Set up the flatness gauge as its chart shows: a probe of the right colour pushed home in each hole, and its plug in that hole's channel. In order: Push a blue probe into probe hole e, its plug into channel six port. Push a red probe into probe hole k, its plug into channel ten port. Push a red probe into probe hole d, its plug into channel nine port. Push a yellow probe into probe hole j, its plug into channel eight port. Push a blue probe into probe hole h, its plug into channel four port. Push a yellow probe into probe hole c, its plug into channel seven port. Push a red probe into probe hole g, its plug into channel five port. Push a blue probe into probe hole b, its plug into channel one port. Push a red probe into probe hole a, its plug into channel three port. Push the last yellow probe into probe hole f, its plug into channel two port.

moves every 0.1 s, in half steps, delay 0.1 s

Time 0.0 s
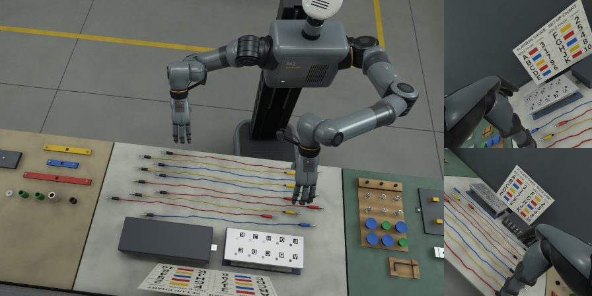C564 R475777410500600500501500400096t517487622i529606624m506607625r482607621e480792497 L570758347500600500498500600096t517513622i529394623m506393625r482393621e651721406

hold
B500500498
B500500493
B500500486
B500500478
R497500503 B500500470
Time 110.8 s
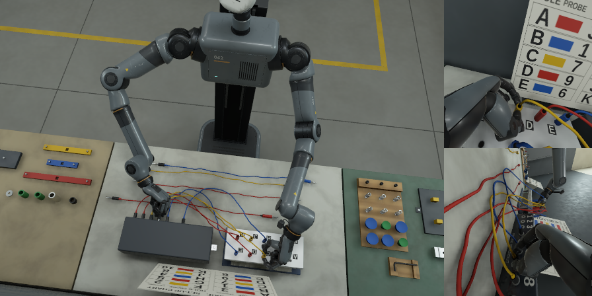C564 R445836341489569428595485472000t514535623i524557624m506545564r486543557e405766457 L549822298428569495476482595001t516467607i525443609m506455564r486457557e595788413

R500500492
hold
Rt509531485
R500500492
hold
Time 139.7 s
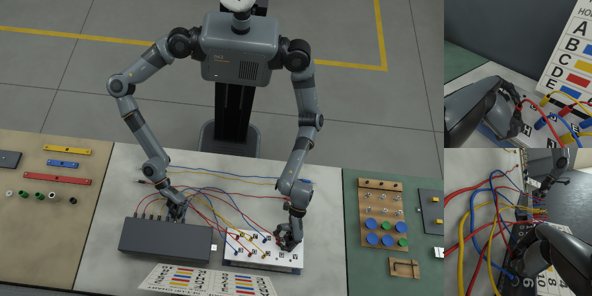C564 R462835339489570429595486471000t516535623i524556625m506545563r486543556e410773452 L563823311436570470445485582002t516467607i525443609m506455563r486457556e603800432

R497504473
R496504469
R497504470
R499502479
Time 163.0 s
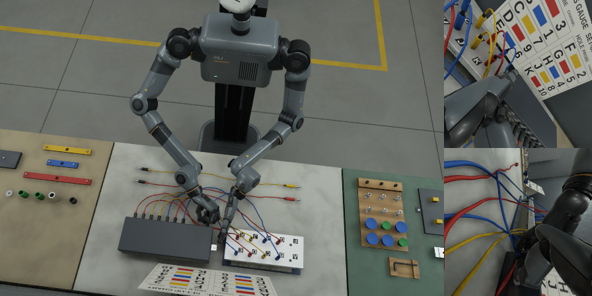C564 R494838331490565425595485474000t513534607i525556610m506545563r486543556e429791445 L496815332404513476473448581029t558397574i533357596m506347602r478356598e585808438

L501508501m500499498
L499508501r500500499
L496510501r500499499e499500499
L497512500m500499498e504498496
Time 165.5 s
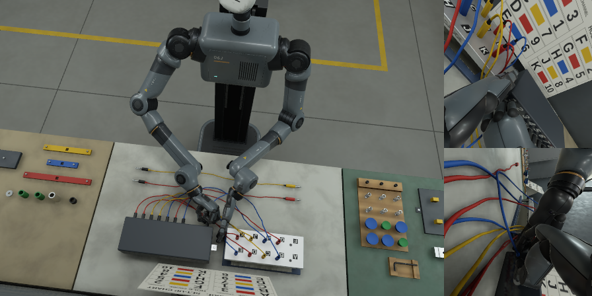C564 R494838331490565425595485474000t513534607i525556611m506545563r486543557e429791445 L495823334404513476473447580029t558397574i533357596m506347601r478356597e586809440

hold
R503498497 Lm500499500
R503498494
R502498490 Lm500501500r500501500
R502498487 Lm500501501
R501498483 Lr500500499
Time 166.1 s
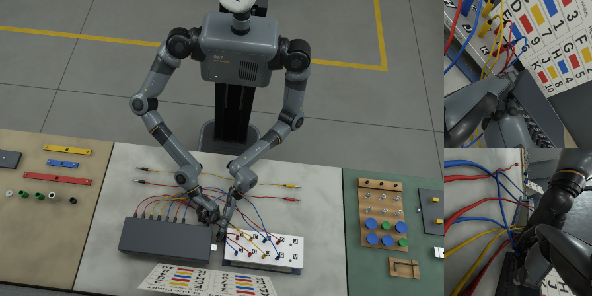C564 R494838331490565425595485474000t513534607i525556610m506545563r486543556e430791445 L495823335404513476473447580029t558397574i533357596m506346601r478356598e585809440

R499500482
R501500483
R501498483
R501498483
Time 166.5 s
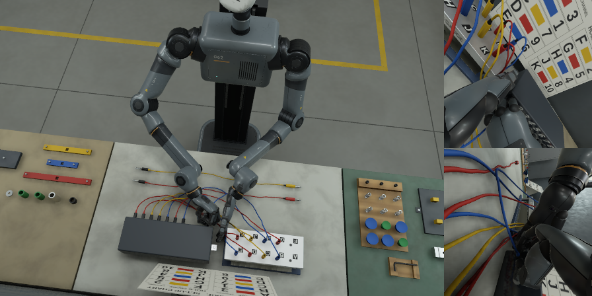C564 R494838330490565425595485474000t513534607i525556610m506545563r486543556e430790443 L495823335404513476473447580029t558397574i533357596m506347601r478356597e585809440

R499498482
R501498480 Lr500499500
hold
R499498479
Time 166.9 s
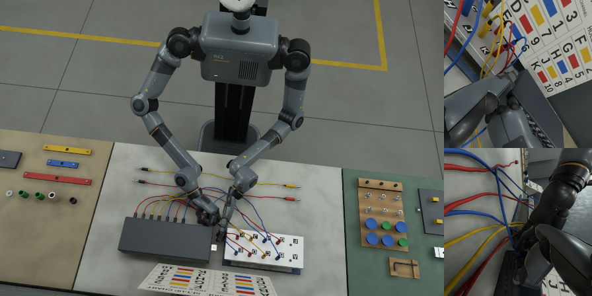C564 R494838329490565425595485474000t513534607i525556610m506545563r486543556e430790443 L495823335404512476473447580029t558397574i533357596m506347601r478356597e585809440

hold
hold
L502496496
L502484496
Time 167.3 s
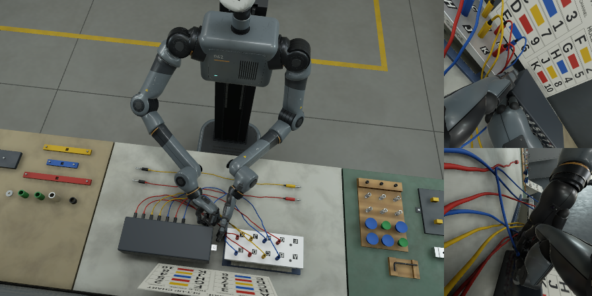C564 R494838329490565425595485474000t514533607i525556610m506545563r486543556e431790443 L495823335404512476473447580029t558397574i533357596m506347601r478355597e585809440

L503464494
L503446494
L504432499e515494486
L506426503e519492485
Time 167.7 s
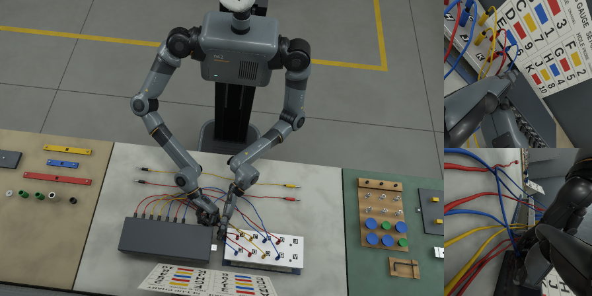C564 R494838329490565425595485474000t514533607i525556610m506545563r486543556e431790443 L496813336404512476473447580029t558397574i533357596m506347601r478355597e586808439

L508424506e517492486
L511424509e516492491
L514428515e517494492
L514436517e517494495
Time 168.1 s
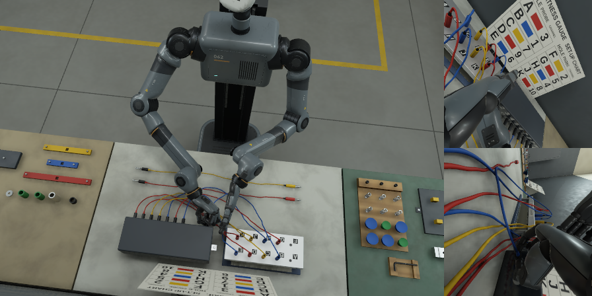C564 R494838329490565425595485474000t514533607i525556610m506545563r486543556e430790442 L498796338404513476473447580029t558397574i533357596m506347601r478355597e590807436

L512454513
L508472506
L506490500
L502500496
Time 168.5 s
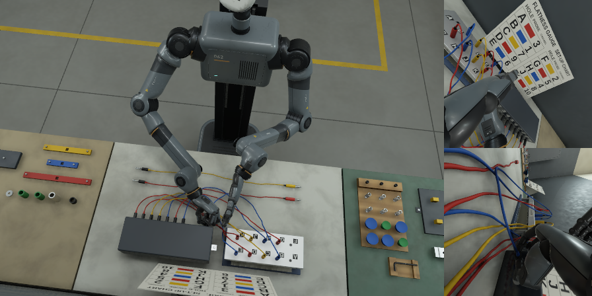C564 R494838329490565425595485474000t514533607i525556610m506545563r486543556e430790442 L500787342404512476473447580029t558397574i533357596m506347601r478355597e592806435

hold
hold
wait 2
L502506490
L501506486
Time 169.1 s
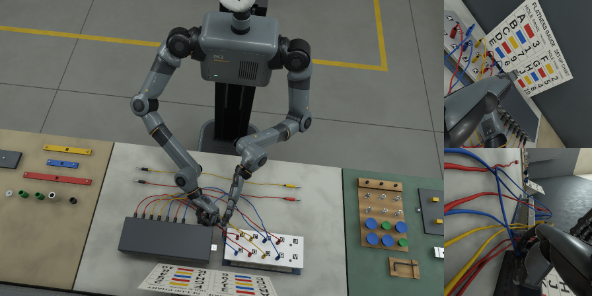C564 R494838329490565425595485474000t514533607i525556610m506545563r486543556e430790443 L500787342404512476473447580029t558397574i533357596m506347601r478355597e593806436

hold
L500504492
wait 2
Lt502501501i500501502m500501501
Lt517516510i499509510m500518514r501506506
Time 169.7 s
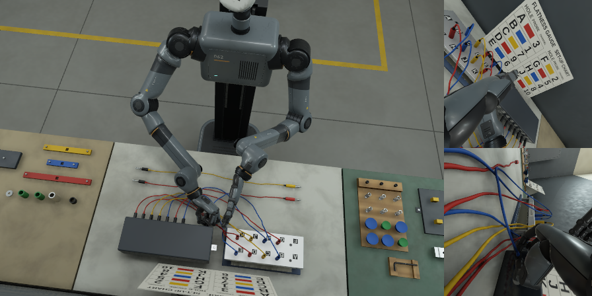C564 R494838329490565425595485474000t514533607i525556610m506545563r486543556e430790443 L500787341404512476473447580029t558397574i533357596m506347601r478355597e592806435

Lt522544528i498520519m500564523r505544523
Lt503573543i496530523m500599495r508589508
Lt462591542i497529518m500588461r508593470
Lt445576524i498519510r504559450
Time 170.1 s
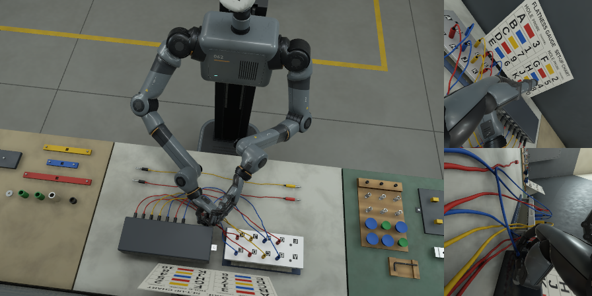C564 R494838329490565425595485474000t514533607i525556610m506545563r486543556e430790443 L500787341404512476473447580025t579434599i531375614m506409624r483399619e592806435

Lt451548506r501520463
Lt474524497m500502493
Lt488510497m500500495r500501494
hold
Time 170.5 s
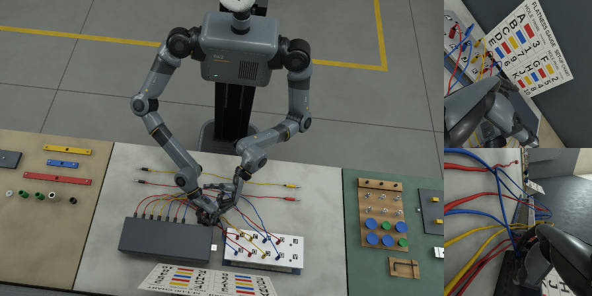C564 R494838329490565425595485474000t514533607i525556610m506545563r486543556e430790443 L500787341404512476473447580069t521511623i529394624m506457579r487460571e592806435

hold
R501498486t504514495i499486492 L503502494t499494502i500505502
R500496494t500501500i500498500 L507502496500500494500t499488502i499510501
R501492504500500500500t500499500i500501500 L518506499501504486500t499485502i499511501
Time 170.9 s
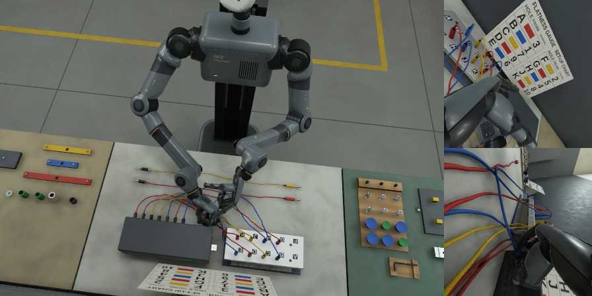C564 R494838329490565425595485474000t514533607i525555610m506545563r486543556e430790443 L500787341404513476473447580068t517511623i529397625m506456575r487460567e592806435

R501486513500502500500t500498500i500502500 L528508504501506480500t500489500i499511499
R498482521500504500500t500498499i500502499 L538514508501508472500t500491495i499511493
R493482528500506500500t500497499i500503499 L545518513500508465500t500490488i499512488
R485482528500508500500t501492500i501510499m500499504r500499504 L553524516499510455500t500489484i499512485e557466479
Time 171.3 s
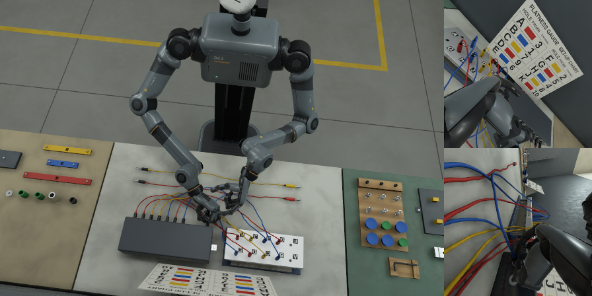C564 R494835332489565425595485473004t514531607i525557610m506545563r486543556e429791445 L507790342407530480467452581043t517495622i527414622m506456575r487460567e598803433

R479484528500512500500t502494501m500498507r500499505 L559530516499514449500t500490488i499510490
R475486526499516499500t503497501m500499508r500499505 L563534515501514448500t500490493i499510495
R472488526500520497500i500502500m500500506r500499505 L564536517502514446500t500489498i499510499
R468490527501522499500m500501505r500499505 L566534518502514446500t500494500i499505500
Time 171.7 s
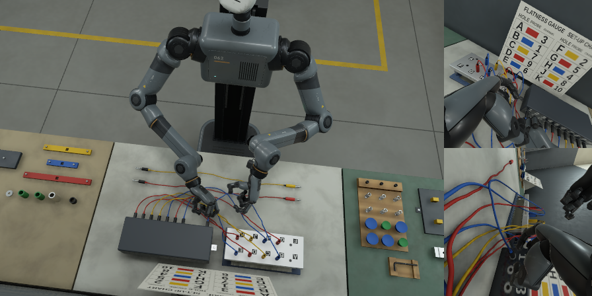C564 R490833338483565426592484465013t515525607i526567609m506543569r487542561e427794453 L519797345419558486460464585026t517483608i526426609m506456575r487460567e610796429

R462490527500524500500r500499504 L566534518501512445500t500497500i500504500
R457494527499528499500m500500502 L564536517501512445500e537460487
R452496528499532499500 L564538517501514445500
R449498531500534500500r500500501 L564538517502514446500t500498500
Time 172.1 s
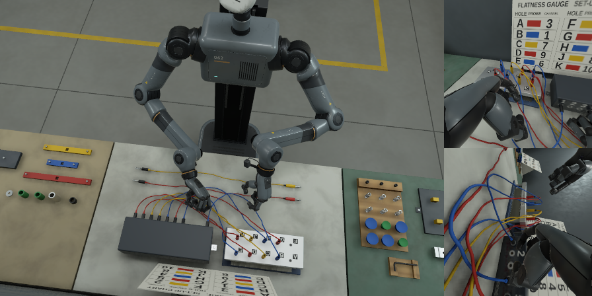C564 R481831345470566431583483447013t517526607i526567609m506544574r487540566e429800464 L536807350452587494458483589016t517477608i526433609m506456575r487460567e619788427

R445500532500534500500 L563536515501514448500t500501500i500501500
R441500533499538499500 L562536516499514446500t501497499i500506498m500500498r500500498
R438502536499540499500 L563538518501512445500t500499500i500501500m500500499r500500499
R434502537499544499500 L563540518501512445500t500496499i500503499m500500499r500500499
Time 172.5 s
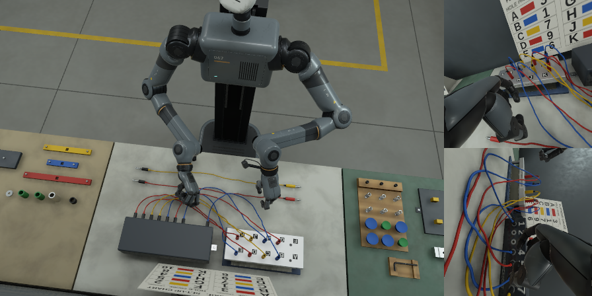C564 R468831352454566441566481427013t517526607i526567609m506544575r487540567e435806476 L551816353489599496464500593013t518475607i526436608m506456574r487459566e624781426

R428504540500548500500 L562540516502514446500t499499500i500497501m500500501r500500501e514476495
R422504542500552500500e537516537 L562540516501514448500e512478495
R418504544499554499500 L562540516501512448500
R415506546500556497500 L559542516499512449500
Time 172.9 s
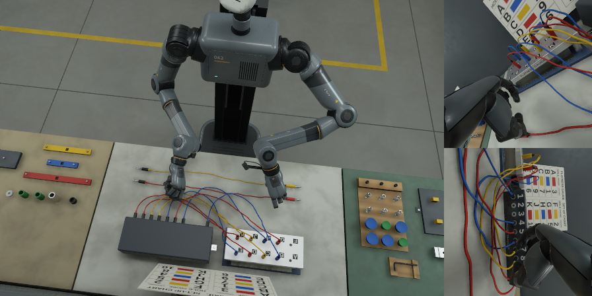C564 R452831362437567460536480409013t517526607i526567609m506544575r487541567e443810485 L566824357528596495476512596012t517473607i526434609m506456575r487460567e627777425

R413508548500556497500 L553540516500512453500
R415510546500554500500 L550540516500510456500
R419512542501552499500 L548540513500510459500
R432516536501546499500 L536538510501508466500
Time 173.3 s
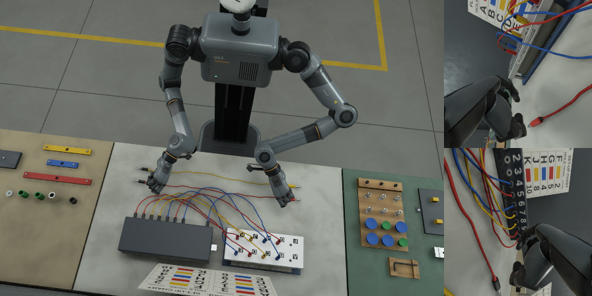C564 R433833373428568488498480402013t517526607i526567609m506544575r487541567e451812490 L578832360558581491489519598012t517474607i526434609m506456575r487459567e628776425

R445520529500536500500 L528532507501506475500
R467520517500522500500 L518526505501504486500e497500497
R484516509500512500500 L508518503502502493500
R496510504 L503508500500500497500
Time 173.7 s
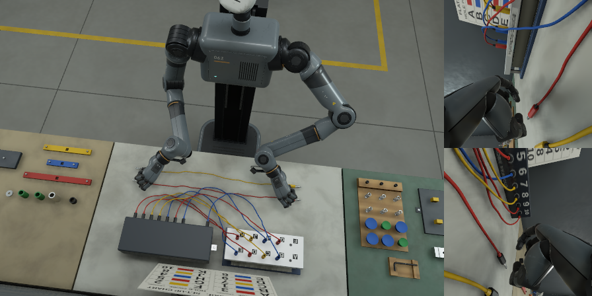C564 R423837379428569503476480405013t517526607i526567609m506544575r487541567e454813489 L584838361570570489496520598012t517474607i526434609m506456575r487459567e627777425

L500502500
hold
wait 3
L500498503
L500498506
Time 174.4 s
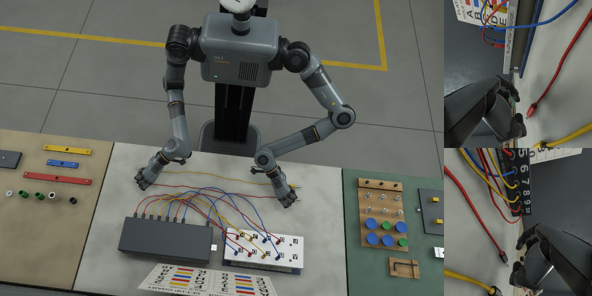C564 R423838380427569505474480406013t517526607i526567609m506544575r487541567e455813489 L585839361571570489497520598012t517474607i526434609m506456575r487459567e627777425

L500496506
hold
hold
hold
R499506499 L500508500
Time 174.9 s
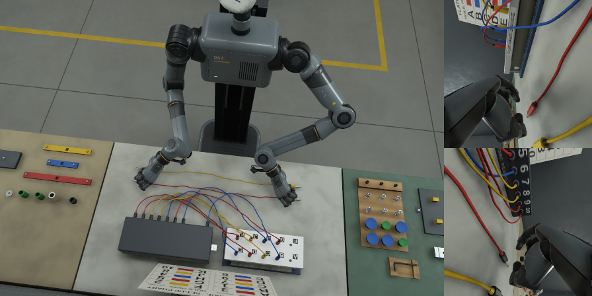C564 R423838380427569505474480406013t517526607i526567609m506544575r487541567e455813489 L585838362571570488497520598012t517474607i526434609m506456575r487459567e627777425

R499514499500502500500 L499516499
R497522500 L499522499
R499526499501502499500 L499526499
R499526499 L500526500
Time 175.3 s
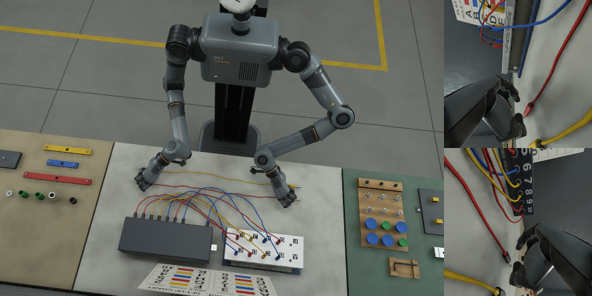C564 R422841380427569506473480406013t517526607i526567609m506544575r487541567e455813489 L584841362571570489497520598012t517474607i526434609m506456575r487459567e626778425

R500522500 L499524501
R501518501 L499518501
R500512500 L500512500
hold
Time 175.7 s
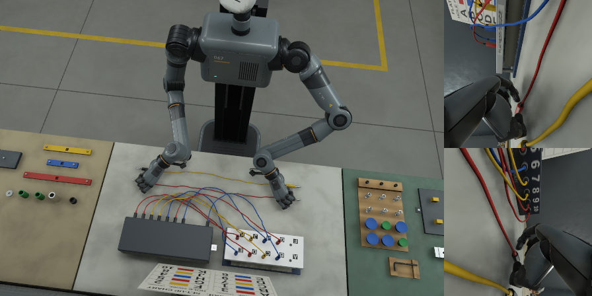C564 R422846380428569507473480406013t517526607i526567609m506544575r487541567e455813488 L584846362571570489497519598012t517474607i526434609m506456575r487459567e625781426

L500502500
R500500500 Lt501501501
hold
Rt501502501i500497500 Lt502498501i500503500
Rt501505500i500495499 Lt501496500i499505500
Ri500495499
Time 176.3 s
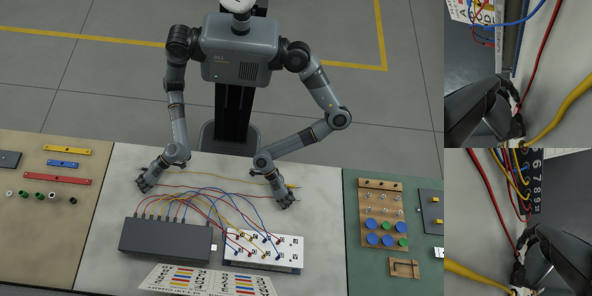C564 R422846380428569506473480406011t517527608i526565609m506544575r487541567e455813488 L584847362571570489497520598011t516473607i526435609m506456575r487459567e625781426

Ri499495500 Lt501496500i500505500
Ri500495500 Li500505500
Rt500501500i500496500 L501504501501500499500
Rt500502500i500495500 L501504501t500498500i499505500
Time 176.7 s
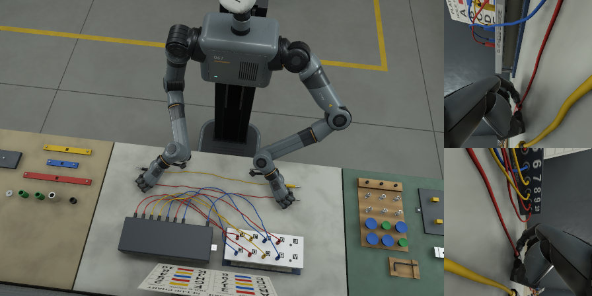C564 R422846380428569507473480406004t518531607i525559609m506544575r487541567e455813488 L584847361571570488497520598004t517468608i525441609m506456575r487459567e624781426

R500502500t500503500i500500501 Lt500502500i500501500
R500504500t500500499i500499499r500500499 Lt501499499i500502499m500500499r500500499
R500508500t500502498i500497498m500500498r500500497 Lt501497498i500504498m500500497r500500497
Rt501504498i500495497m500500497 Lt501495498i500505498
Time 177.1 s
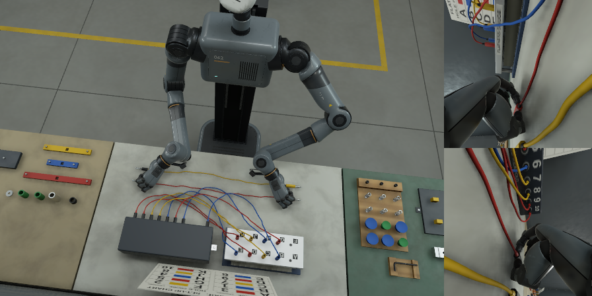C564 R422846380428569506473480406003t517531607i525558609m506544575r487541566e455813488 L584847361571569489497519598004t517469607i525442608m506456574r487459566e624781426

Rr500500497 Lm500500497r500500497
Rt501505499i500494498m500500497r500500497 L500506500t500494498i499505498m500500497r500500497
R501508501m500500497r500500497 Lm500500497r500500497
Rm500500497r500500497 Lm500500497r500500497
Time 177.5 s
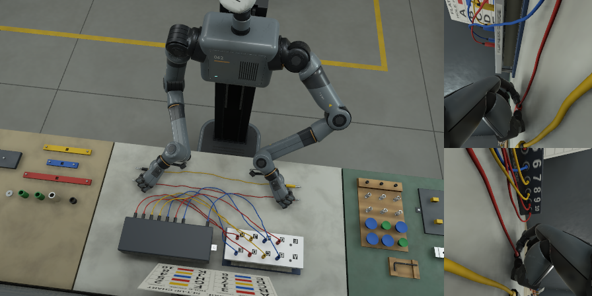C564 R422846380428569506473480406002t517532607i525557608m506544571r487541562e455813488 L584847361571569489497520598002t517468607i525443608m506456570r487459562e624781426

Rt501505498m500500497r500500497 L501504501i499506498m500500497r500500497
Rm500500497 Lm500500497
Rm500500497r500501497 Lt502495499m500500497r500499497
hold
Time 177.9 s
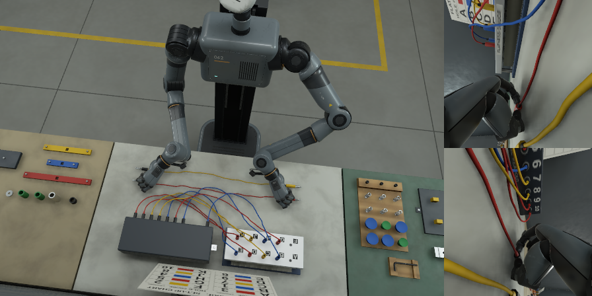C564 R422846380428569506473480406002t517532607i525557608m506544567r487541559e455813488 L584847362571569489497520598001t516467607i525443608m506456567r487459559e624781426

R501506501t501507498i499493497m500500497 Lt502494498i499507497m500499498
R501498501t501508497i499491496m500501498r500501499 L500498500t502492497i500509496m500499498r500499499
R504486499501496501500m500501498 L501488499500500500500
R513464491503488503500t502509497i499490495r500501499 L500470492498500504500t502491497i499509495r500499499
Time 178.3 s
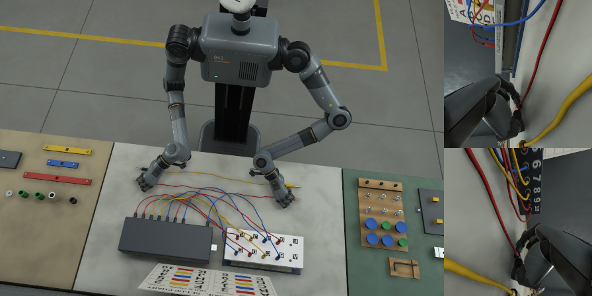C564 R422846380428569506473480406001t517533607i525557609m506544564r487542557e455813488 L584846362571569489497519598002t517467607i525443609m506455564r487458557e624781426

R526448484506478503500t502506498i500493496 L499454484498498510500t502494498i500507496
R542448475508466506500t502504499i500495497 L498446477498496518500t502497499i500505497
R556456467511456509500 L500446467496494523500
R564468460512450508500t501505498i499494497 L499452460495492527500r500500501e516472496
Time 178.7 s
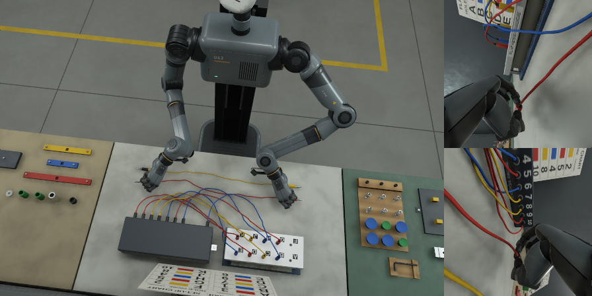C564 R429836375425566495493484401002t517532607i525557609m506545563r486543556e453813489 L584837358564576489493520598002t517467607i525443609m506455563r486457556e627777426

R565478459512448508500t501506497i499493496 L497458456495492530500t501496499m500500501
R565484461512448508500t501507497i499492495 L497460453495492532500
R565486461512448508500t502508497i499491495 L496462452494492535500
R565488461512448508500t502509496i499491494 L499464449493492537500
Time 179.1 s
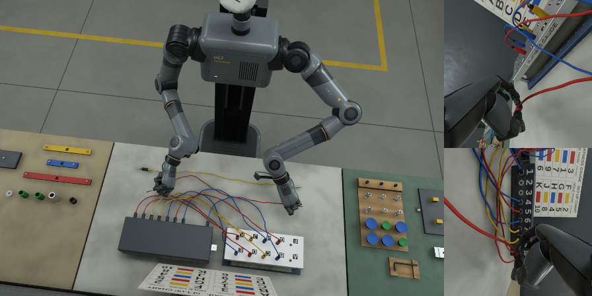C564 R443831365427563473531495405002t517532607i525556609m506545563r486543556e447811486 L583828348546588490482521596002t517468607i525443609m506455564r486457557e630772425

R567488460512446508500 L499464443493490539500
R567490460512446508500 L498466439493488542500t501495498
R565490459512448508500 L495466433493488548500e503490497
R562492461512450508500 L497468429491488549500t501494498i499506497m500500499e500492494
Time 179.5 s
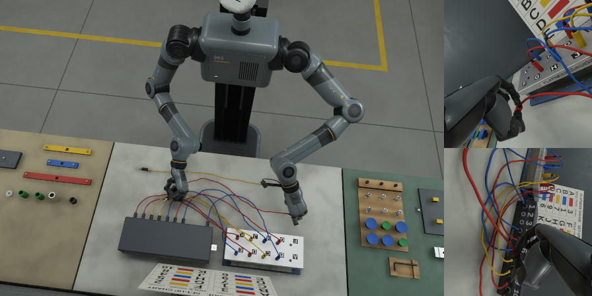C564 R458829356438562452565507424002t517533607i525556609m506545563r486543556e438808478 L581821335519598488468517593002t517468607i525443609m506455564r486457557e632770425

R559492464512452508500 L497468426491488552500t501493498i499507496r500500499
R554496467512456508500 L497472426491488552500
R549498468511460506500 L496474425490488553500t502492497i499509495
R542502472508466503500 L494478426490486553500t502491496i499510494
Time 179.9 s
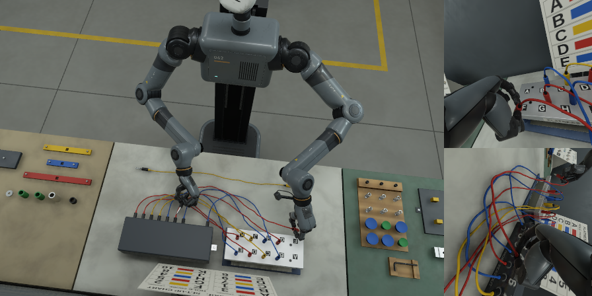C564 R470828347452563439585517451002t517533607i525556609m506545563r486543556e430801465 L579815319482597483455507589002t516467607i525443609m506455563r486457556e630770424

R535506476508470503500 L496482428491486552500
R526514481507476502500 L496490428491488549500e472516482
R519524485504484502500 L494500432490488548500e470516479
R513538491503490500500t502508497i499492495 L495512445491488541500
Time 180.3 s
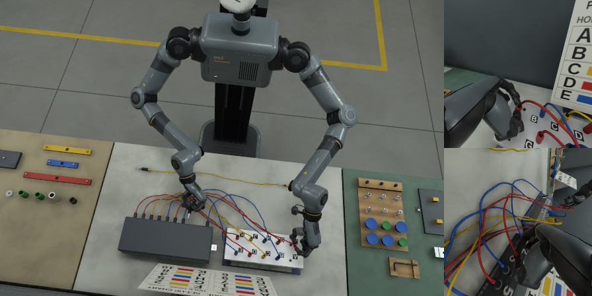C564 R478830342463566434593522470002t517533607i525556609m506545563r486543556e427795455 L576811303450583475447493584001t516467607i525443609m506455563r486457556e625773420

R507542493503494500500t502505499i499494497 L497520459495492530500
R503538497t502504499i499495497 L498522477497496517500
R501526499 L497516491
R500514500m500500501r500500501 L499510499499498501500t503493498i499508495
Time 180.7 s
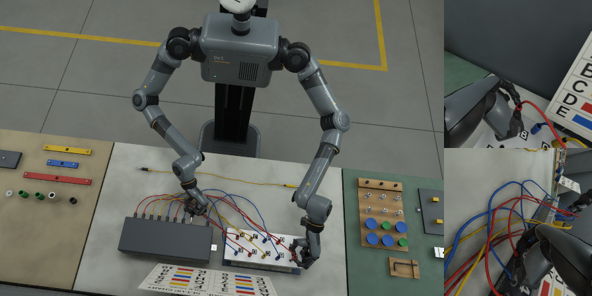C564 R479838341465567434594523473002t517532607i525556609m506545563r486543556e429796453 L575815295436570469445485582001t516467607i525443609m506455563r486457556e619777417

Lt503496499i499506496
L501500501t503497500i500505497
Lr500500501
Lt502496499m500500501
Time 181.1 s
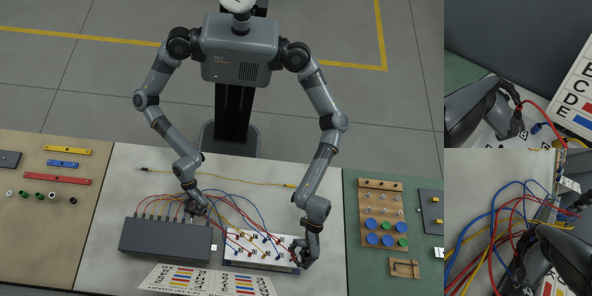C564 R479839341465567434594523473002t517532608i525556609m506545564r486543557e430796453 L575815295436570469444486582002t517468608i525443609m506455563r486457556e619777417

R500498500497498500500
R500496500492496500500 L500504500497500500500
R500492497487494501500 L500508500494500503500
R497494491490494501500 L500512500
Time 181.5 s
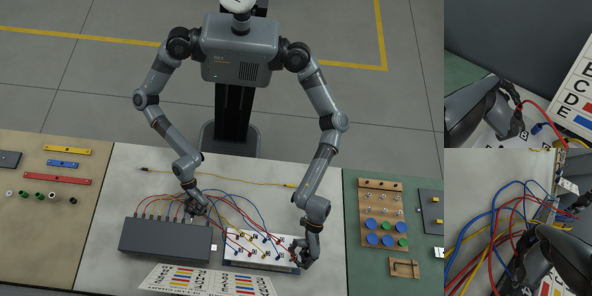C564 R479839340467564431594522474002t517532608i525556609m506545564r486543557e429796454 L575816295436570468444487582002t517468608i525443609m506455564r486457557e619778418

R498496486494496500500 L500514500497500500500
R499498487 L499512499
R499500490 L499510501
hold
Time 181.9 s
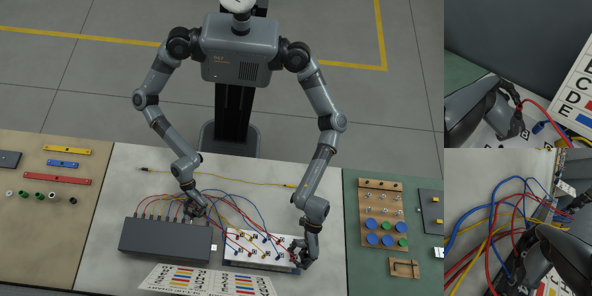C564 R479838338468561428595521476002t517532608i525556609m506545564r486543557e429796454 L575819295436569466444488582002t517468608i525443609m506455564r486457557e618780418

L500502500
hold
hold
R500500497t501505498i499494496 L500504500t501495498i500506497
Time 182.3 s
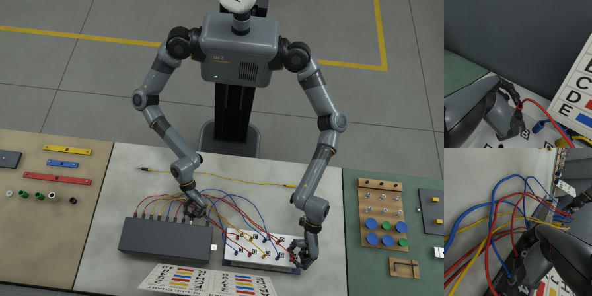C564 R479838338468561428595521476002t517532608i525556609m506545564r486543557e429796453 L575819295436569466444488582002t518468608i525443609m506455564r486457557e618780418

R500500492t502509497i499491495 L500508500t501491496i499509494
R500500489t502511496i499489494 L500510500t501489495i499510493
R499500487 L500512500t502487494i499512492
R498500486t502513495i499487492m500500499 L501514499t503485494i499514491m500500499
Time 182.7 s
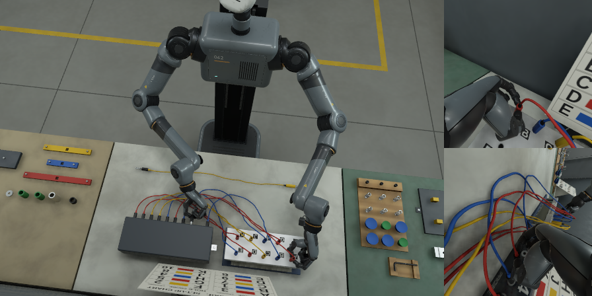C564 R479838337468561428595521476002t517532608i525556609m506545564r486543557e429796452 L575819295436569466444488582002t517468607i525443609m506455564r486457557e617780418

R498500483t503515493i499485490r500500499 L500516497t503483492i499516489r500500499
R498502486t504518491i499483488 L499514496t504481490i499518487
Rt504520490i499481487 L500508497t504479489i499520485
R499500493t504522489i499480485 L500508500t504478488
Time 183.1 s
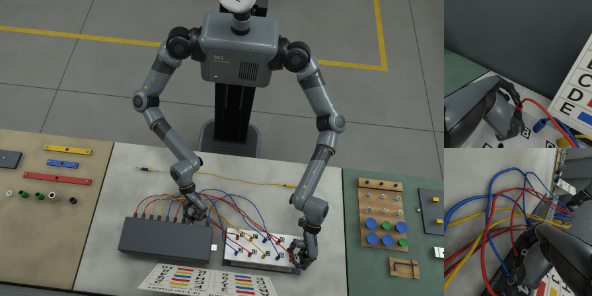C564 R479838335468561428595521476002t518532608i525556609m506545563r486543556e430795451 L575821295436569466444488582002t517467607i525443609m506455563r486457556e617781418

Rt504523488i498479484 L500508497
hold
R497502491
hold
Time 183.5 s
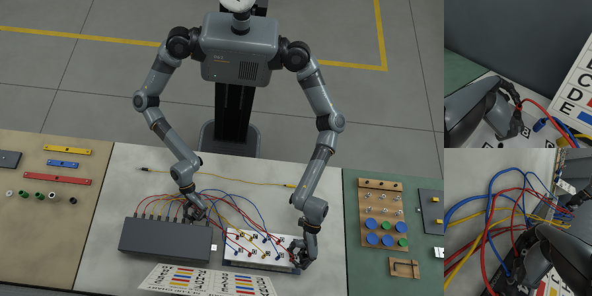C564 R479838335468561428595521476002t517533608i525556609m506545563r486543556e430795451 L574821295435569466444488582001t516467607i525443609m506455563r486457556e617781418

hold
R498502489 L500510497
R498502486 L500514497
R498502483 L502516496t505479489i498521484
R496502481 L500518494
